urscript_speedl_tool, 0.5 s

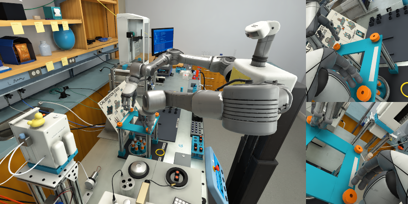R -121 485 862, -1 100 1, -44 0 -90, 39, tips 14 23 134, 26 79 136, 7 79 136, -11 43 71. L -11 488 663, 1 100 -1, 35 -2 -93, 39, tips 14 -23 134, 25 -78 135, 7 -79 135, -11 -43 71. Base. Camera 731, 1 46 89, 100 -3 0

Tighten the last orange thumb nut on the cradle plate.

speedl(in_tool([-0.003, 0.003, 0.000, -0.02, 0.01, -1.54]), a=5) # right
rq_move(158) # right
set_thumb([0.000, 0.000, 0.000]) # right
set_index([0.000, 0.000, 0.000]) # right
set_middle([0.000, 0.000, 0.000]) # right
set_ring([0.000, 0.000, 0.000]) # right
speedl(in_tool([0.003, -0.001, 0.002, 0.00, 0.00, -1.62]), a=5) # left
rq_move(159) # left
set_thumb([0.000, 0.000, 0.000]) # left
set_index([0.000, 0.000, 0.000]) # left
set_middle([0.000, 0.000, 0.000]) # left
set_ring([0.000, 0.000, 0.000]) # left
set_base([0.000, 0.000, 0.000])
